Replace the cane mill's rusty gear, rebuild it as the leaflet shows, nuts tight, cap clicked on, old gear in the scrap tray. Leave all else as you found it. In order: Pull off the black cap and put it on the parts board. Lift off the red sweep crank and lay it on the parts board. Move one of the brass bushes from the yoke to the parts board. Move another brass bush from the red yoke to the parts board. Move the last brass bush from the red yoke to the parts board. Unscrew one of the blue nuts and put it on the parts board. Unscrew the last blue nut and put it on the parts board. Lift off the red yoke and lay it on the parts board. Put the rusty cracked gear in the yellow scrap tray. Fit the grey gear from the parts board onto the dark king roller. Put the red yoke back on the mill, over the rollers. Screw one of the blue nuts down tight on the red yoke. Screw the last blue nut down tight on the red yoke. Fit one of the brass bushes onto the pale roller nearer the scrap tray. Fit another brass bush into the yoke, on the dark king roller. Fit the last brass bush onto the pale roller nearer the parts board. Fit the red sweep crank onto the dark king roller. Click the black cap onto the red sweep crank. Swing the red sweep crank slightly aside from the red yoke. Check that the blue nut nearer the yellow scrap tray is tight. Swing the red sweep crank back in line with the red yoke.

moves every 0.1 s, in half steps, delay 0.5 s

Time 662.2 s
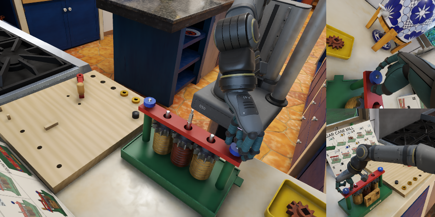C537 R545578325499600499522500402019t504517605i521559606m505538559e567520420

Rt510507499i494490496
Rt510507499i493490496
Rt511508498i493489496
Rt511509497i493489496
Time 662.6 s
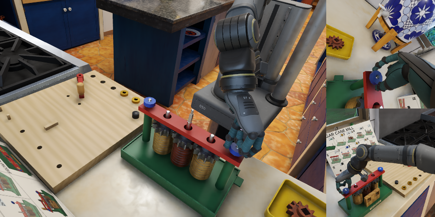C537 R545578325499600499522500402007t500525605i526552605m505538559e567520420

Rt511510497i494489496
Rt510511497i495488496
Rt509512496
Rt505499500i498500500
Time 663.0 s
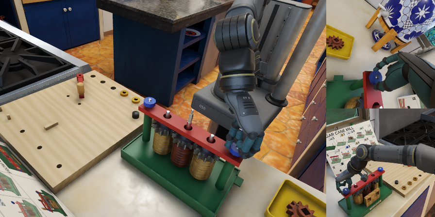C537 R545578325499600499522500402009t503524605i523554606m505538559e567520420

Rt503496500i499503500
Rt502495500i500504500
Rt499496500i502503500
Rt492499500i508501500
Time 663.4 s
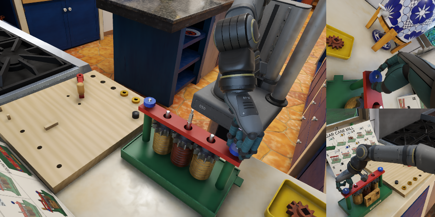C537 R545578325499600499522500402013t510521605i515556606m505538559e567520420

Rt486503500i513497500
Rt485506500i514494500
Rt491508499i508493499
Rt500510499i500491498
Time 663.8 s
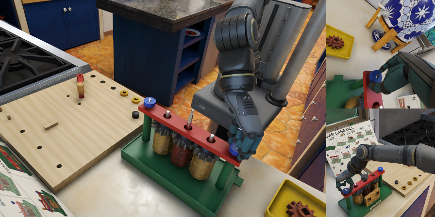C537 R545578325499600499522500402018t514517605i512559606m505538559e567520420

Rt507513499i494488497
Rt509513499i493487497
Rt510507500i494490497
Rt510507499
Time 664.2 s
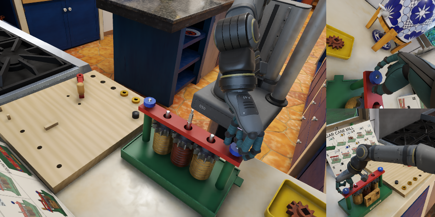C537 R545578325499600499522500402017t501518605i525557606m505538559e567520420

Rt510507499i493490496
Rt511508498i493490496
Rt511509498i493490496
Rt511510497i493489496
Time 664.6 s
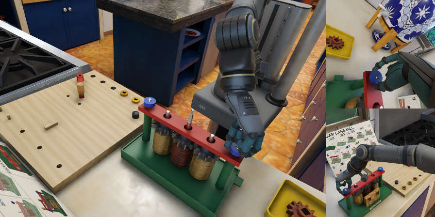C537 R545578325499600499522500402006t500526604i526552605m505538559e567520420

Rt510511497
Rt509512496i496488496
Rt507513496
Rt503498500i498502500
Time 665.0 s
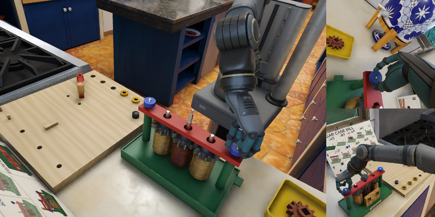C537 R545578325499600499522500403010t504523605i522554606m505538559e567520420

Rt501495500i498505500
Rt500496500i500504500
Rt494498500i505502500
Rt488501500i512498500
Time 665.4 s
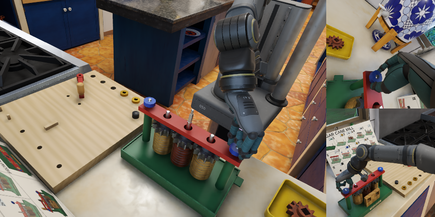C537 R545578325499600499522500402014t512520605i514556605m505538559e567520420

Rt484505500i514495500
Rt488507500i510493500
Rt496509500i503492499
Rt505512499i496489498
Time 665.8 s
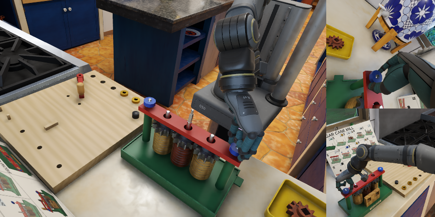C537 R545578325499600499522500402019t514517605i512560605m505538559e567520420

Rt509514498i493487496
Rt510508499i494489497
Rt510507499
Rt510507499i494490496
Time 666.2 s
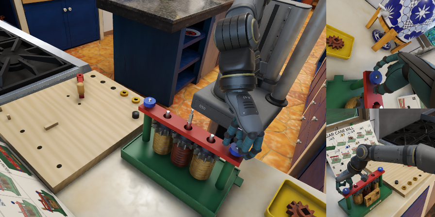C537 R545578325499600499522500402015t499519605i526556606m505538559e567520420

Rt511508498i493490496
Rt511508498i492490496
Rt512509497i493490496
Rt511511497i494489496
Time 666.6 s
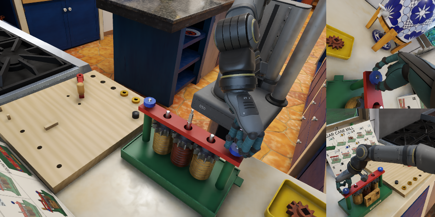C537 R545578325499600499522500402007t500526605i525552605m505538559e567520420

Rt510512497i496488496
hold
Rt503499500i498501500
Rt502496500i499504500
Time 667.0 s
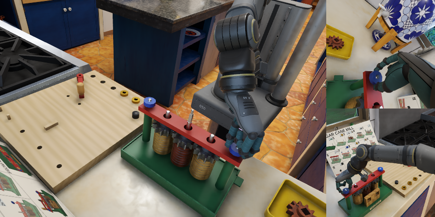C537 R545578325499600499522500403011t504522605i521554606m505538559e567520420

Rt501495500i499504500
Rt498497499i503503499
Rt491500500i509500500
Rt486504500i514496500
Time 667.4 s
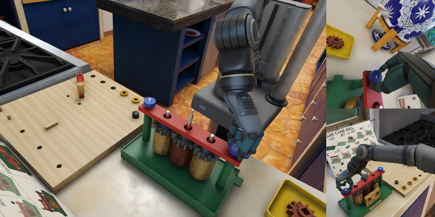C537 R545578325499600499522500402014t512520605i513556605m505538559e567520420

Rt485507500i513494500
Rt493508499i507493499
Rt502511499i499490498
Rt509513499i494487497
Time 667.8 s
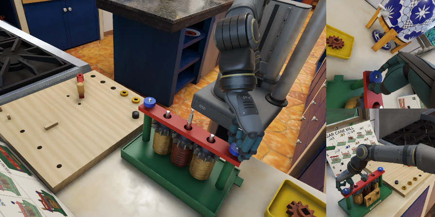C537 R545578325499600499522500402020t513516605i513560605m505538559e567520420

Rt511509500i493489498
R498500502
Rt510507499i493490496
Rt510508498i493490496
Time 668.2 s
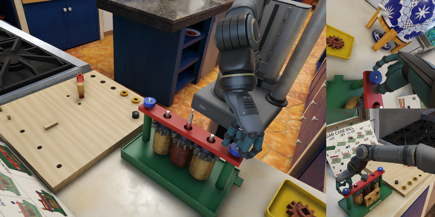C537 R545578325499600499522500402013t498521605i528555605m505538559e567520420

Rt510508498i493490496
Rt510509497i493489496
Rt511510497i494489496
Rt510512497i495488496
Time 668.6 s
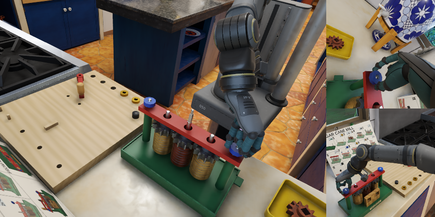C537 R545578325499600499522500402008t502525605i526553606m505538559e567520420

hold
Rt503500500i497500500
Rt502497500i498502500
Rt502495499i499504499
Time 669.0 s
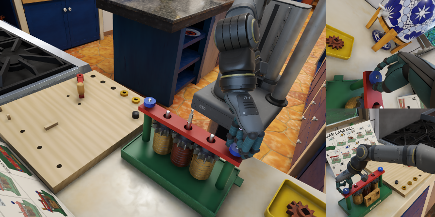C537 R545578325499600499522500403012t506522605i520555606m505538559e567520420

Rt499496499i500503499
Rt493498500i506501500
Rt486502500i512498500
Rt485506500i515494500
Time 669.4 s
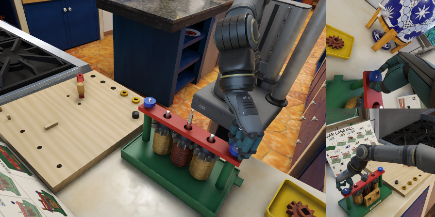C537 R545578325499600499522500402015t513520605i513557606m505538559e567520420

Rt490508500i510493500
Rt499510500i502491499
Rt506512499i495488497
Rt509513498i493487496
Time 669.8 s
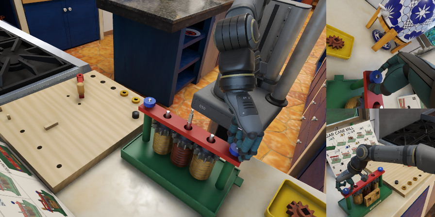C537 R545578325499600499522500402021t512515604i514560605m505538559e567520420

Rt510508499i494490497
Ri494490497
Rt510507499i493491497
Rt510508498i492490496
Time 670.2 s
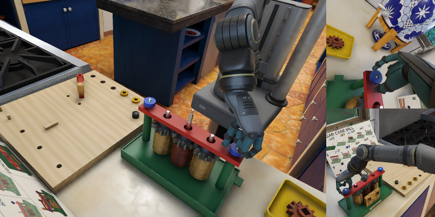C537 R545578325499600499522500402010t498523605i528553605m505538559e567520420

Rt511508498i492490496
Rt511510497i493489496
Rt511511497i495489496
Ri496488496
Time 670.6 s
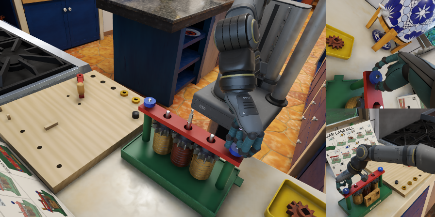C537 R545578325499600499522500402007t502525605i526552605m505538559e567520420

Rt508513496
Rt502499500i498501500
Rt501496499i500504500
Ri500504500
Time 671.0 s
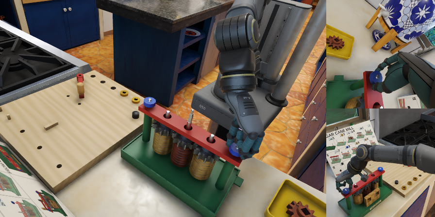C537 R545578325499600499522500403013t507521605i518555606m505538559e567520420

Rt495497500i504503500
Rt489501500i510500500
Rt485505500i514496500
Rt486507500i512494500
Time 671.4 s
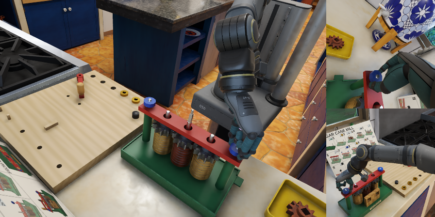C537 R545578325499600499522500402015t514519605i512556605m505538559e567520420

Rt494508500i505492499
Rt503511500i497489498
Rt509513499i493487497
Rt511509499
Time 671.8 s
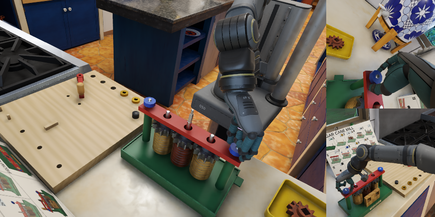C537 R545578325499600499522500402021t510516605i516560605m505538559e567520420

Rt510507499
Rt510507499i494490496
Rt510507499i493490496
R500500502t511508498i493490496
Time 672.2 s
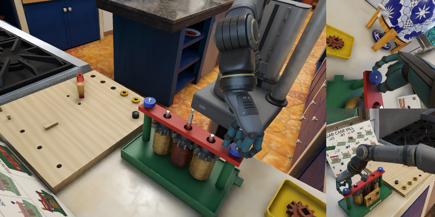C537 R545578325499600499522500402008t499524605i527553605m505538559e567520420

Rt511509497i493489496
Rt511510497
Rt511511497i496488496
Ri498488496
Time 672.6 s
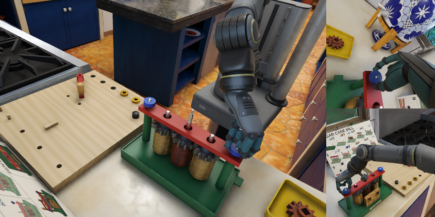C537 R545578325499600499522500402008t502525605i525553606m505538559e567520420

Rt505499500i497500500
Rt504496500i498503500
Rt503495500i499504500
Rt499496500i501503500
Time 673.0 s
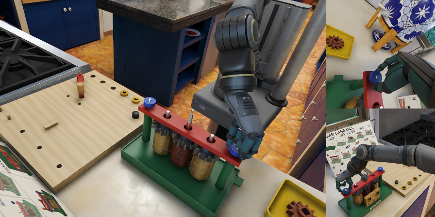C537 R545578325499600499522500402013t507522605i517556606m505538559e567520420

Rt492499500i508501500
Rt486503500i513497500
Rt485506499i514494499
Rt491508499i508493499
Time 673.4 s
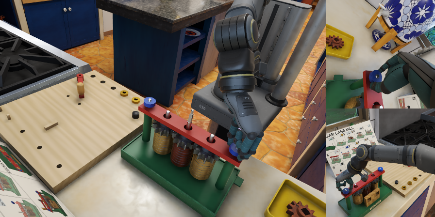C537 R545578325499600499522500402016t512519605i513558606m505538559e567520420

Rt500510500i500490499
Rt507513500i494488498
Rt509513499i493487497
Rt510508500i494490497
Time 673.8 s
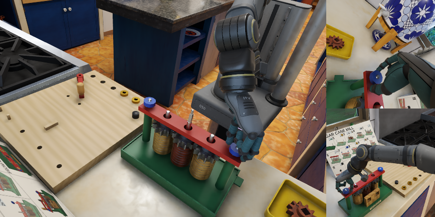C537 R545578325499600499522500402020t507516605i520560606m505538559e567520420

Rt510507499i494490496
Rt511507499i493490496
Rt511508498i493490496
Rt511509497i493490496
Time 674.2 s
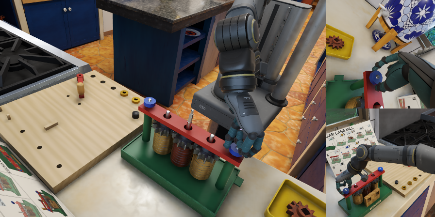C537 R545578325499600499522500402007t500525605i527552605m505538559e567520420

Rt511510497i493489496
Rt511511497i494489496
hold
Rt507513496
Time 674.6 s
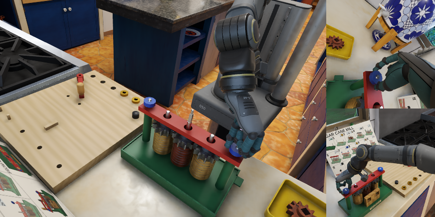C537 R545578325499600499522500402008t502524605i525552606m505538559e567520420

Rt502498500i498502500
Rt501495500i498504500
Rt500496500i499504500
Rt495498499i505502499
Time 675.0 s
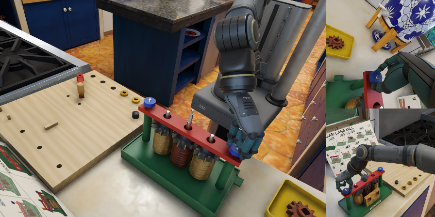C537 R545578325499600499522500403014t510520605i516556606m505538559e567520420

Rt488501500i511499500
Rt485505500i515495500
Rt488507500i511493500
Rt496509500i503492499
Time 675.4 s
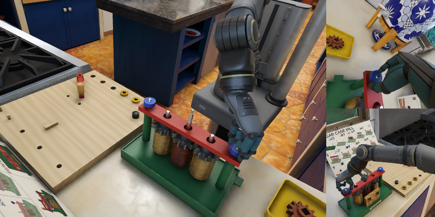C537 R545578325499600499522500403017t513518605i512558606m505538559e567520420

Rt505512499i496489498
Rt509513499i493487497
Rt510508499i494490497
Rt510507499
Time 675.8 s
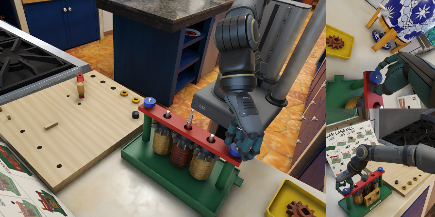C537 R545578325499600499522500402019t506516605i520559605m505538559e567520420

Rt510507499i494490496
Rt510508498i493491496
Rt511509498i493490496
Rt512510497i493490496
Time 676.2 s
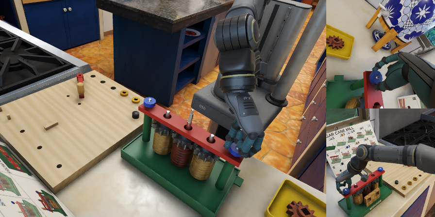C537 R545578325499600499522500402007t500525605i526552605m505538559e567520420

Rt512511497i494489496
Rt511512497
Rt510513497
Rt505511497i499489497
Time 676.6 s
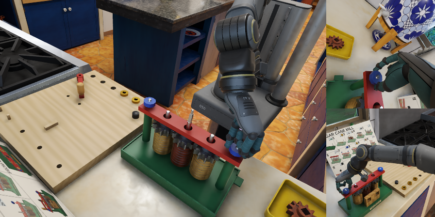C537 R545578325499600499522500403009t503523605i523553606m505538559e567520420

Rt504504499i499496499
Rt504497500i498503500
Rt504496500i499505500
hold
